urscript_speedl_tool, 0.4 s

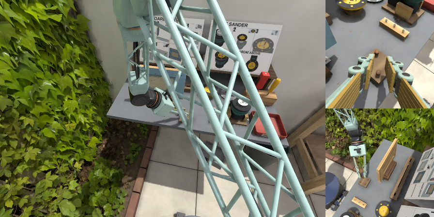R 118 696 578, 65 71 28, 39 0 -92, 27. Camera 1582, 0 75 66, 100 0 0

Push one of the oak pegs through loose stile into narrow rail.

speedl(in_tool([-0.022, 0.004, 0.024, 0.00, 0.00, 0.00]), a=5)
rq_move(216)
